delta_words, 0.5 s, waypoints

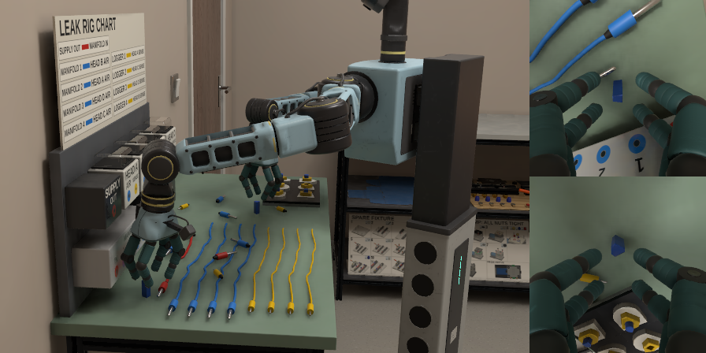R -2 488 1687, 0 100 0, -81 0 58, 29, tips 19 -23 131, 19 23 131, -19 23 131, -19 -23 131. L -202 487 1135, -11 99 9, -62 0 -79, 32, tips 19 25 131, 19 -24 132, -19 -24 131, -19 24 131. Base. Camera 542, 0 25 97, 100 -2 0

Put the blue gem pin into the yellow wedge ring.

R down 16 away 1 tipaway 0 close 20t500510500i500489500m500491500r500509500 L right 0 open 1t500500500i500500500m500501499r500500500 B500500500
